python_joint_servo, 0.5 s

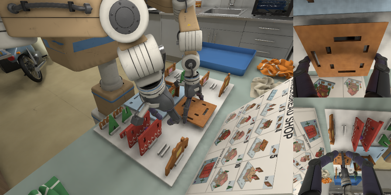R joints 97 27 -100 74 -70 21 -39, 474 -177 192, -1 34 -94, -100 0 1, 18, tips 0 -18 146, 0 17 146. L joints 83 -6 -115 56 -61 -3 66, 470 73 33, 18 0 -98, 0 100 0, 126, tips 0 87 138, 0 -87 138. Torso joints 555. Base. Camera 654 -454 528, -52 60 -61, 78 62 -7
right.servo_j([1.701, 0.467, -1.746, 1.290, -1.218, 0.366, -0.683])
right.gripper.move(0.018)
right.move_thumb(0.000, -0.018, 0.146)
right.move_index(0.000, 0.017, 0.146)
left.servo_j([1.442, -0.107, -2.014, 0.978, -1.059, -0.049, 1.144])
left.gripper.move(0.126)
left.move_thumb(0.000, 0.087, 0.138)
left.move_index(0.000, -0.087, 0.138)
torso.move(0.555)
base.move(0.000, 0.000, 0.000)

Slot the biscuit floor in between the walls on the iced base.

right.servo_j([1.701, 0.466, -1.746, 1.289, -1.218, 0.366, -0.684])
right.gripper.move(0.019)
right.move_thumb(0.000, -0.017, 0.146)
right.move_index(0.000, 0.018, 0.146)
left.servo_j([1.451, -0.102, -2.007, 0.990, -1.068, -0.050, 1.149])
left.move_thumb(0.000, 0.061, 0.148)
left.move_index(0.000, -0.047, 0.150)
